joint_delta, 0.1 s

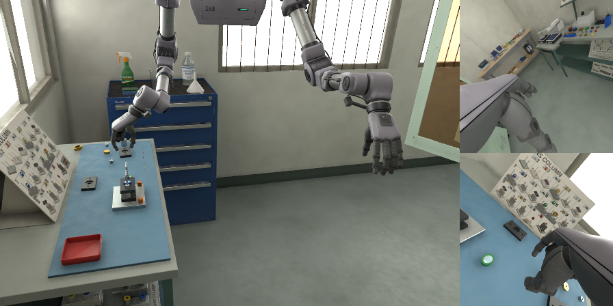R joints -38 8 101 -36 -59 92, 183 -406 118, -2 -1 -100, 35 -94 0, 26, tips 15 18 124, 23 75 126, 5 43 74, -11 40 66, -27 37 59. L joints 21 21 78 22 -63 -5, 593 425 269, 0 0 -100, -100 0 0, 96, tips 15 12 123, 26 -105 124, 5 -106 125, -16 -106 122, -40 -102 103. Torso joints 777. Base. Camera 1528 0 703, -91 2 -41, 0 100 3

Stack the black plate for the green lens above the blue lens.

R478504465483471519500t500500500i500500500m500500500r500500500l500500500 L500500500499500500500 B500500500
